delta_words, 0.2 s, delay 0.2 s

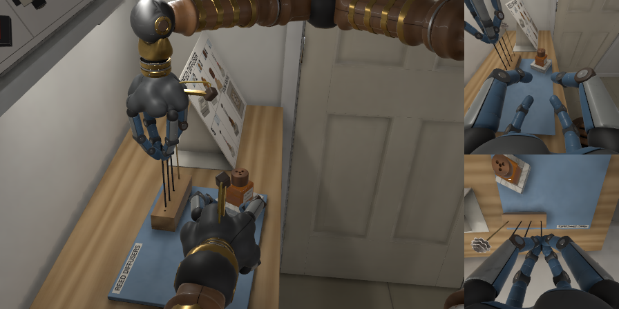R -139 565 912, 0 100 0, -81 0 -58, 0, tips 0 -10 179, 10 -1 179, 0 9 179, -9 -1 180. L 6 601 717, 10 41 91, 73 -65 21, 60, tips 0 40 179, 40 0 179, 0 -40 179, -40 0 179. Camera 787, 1 53 85, 100 -2 0

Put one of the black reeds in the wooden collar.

R right 13 up 2 away 3 tipright 1 close 1t500503498i493500496m500495497r507500496 L right 0 tipaway 0 close 1t500500500i500500500m500500500r500500500
